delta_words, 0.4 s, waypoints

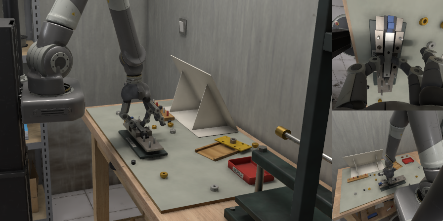R -97 622 1679, 8 100 4, 92 -8 39, 13, tips 0 -19 175, 30 95 176, 0 18 177, -30 94 177. Base. Camera 707, 1 32 95, 100 -3 0

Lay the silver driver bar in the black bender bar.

R down 3 close 13t500519491i500501500m500471485r500501500
